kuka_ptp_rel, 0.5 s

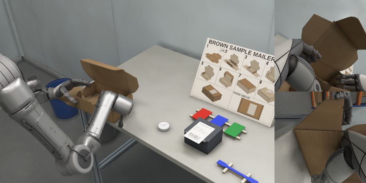R joints 11 23 -22 100 57 -48 -97, 633 -148 832, 75 13 -65, -15 99 2, 36, tips 14 24 134, 25 76 135, 6 76 135, -11 77 131. L joints -3 12 -10 96 110 -33 -28, 541 69 875, 21 -97 -14, -93 -15 -34, 96, tips 10 5 134, 25 -108 136, 7 -108 135, -7 -111 130. Torso joints 833. Base. Camera -249 -1177 1846, 56 60 -57, 69 -72 -8

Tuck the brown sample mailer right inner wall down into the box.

R: PTP_REL {A1 0.20, A2 -0.04, A3 -0.16, A4 -0.94, A5 0.54, A6 0.49, A7 -0.72}
R: GRIP(35.4)
R: SET_index({index_x 0.0, index_y 0.9, index_z 0.7})
L: PTP_REL {A1 0.11, A2 0.01, A3 -0.02, A4 -0.11, A5 -0.03, A6 0.04, A7 0.07}
L: GRIP(97.4)
L: SET_thumb({thumb_x 0.9, thumb_y 1.6, thumb_z 0.0})
